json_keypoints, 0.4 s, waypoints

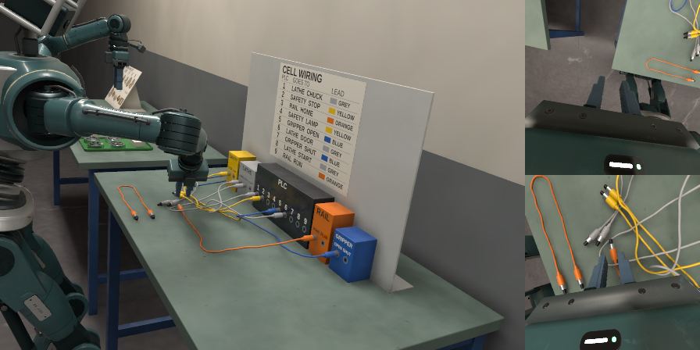R 431 -83 68, 8 49 -87, 99 -15 1, 20. L 328 360 315, 0 0 -100, 0 -100 0, 28. Base. Camera -56 -1381 572, 48 83 -29, 88 -47 11
{"right": {"points": [421.4, -141.0, 172.7, 411.3, -79.7, 68.1, 450.5, -85.7, 68.4]}, "left": {"points": [327.9, 360.0, 434.8, 328.1, 335.9, 314.8, 328.2, 383.8, 314.7]}, "base": [0.0, 0.0, 0.000]}

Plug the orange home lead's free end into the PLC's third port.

{"right": {"points": [424.7, -126.4, 128.5, 413.5, -65.3, 23.9, 452.8, -70.6, 24.1]}, "left": {"points": [327.6, 360.0, 434.2, 327.9, 335.9, 314.2, 328.0, 383.7, 314.1]}, "base": [-0.1, 0.1, 0.000]}
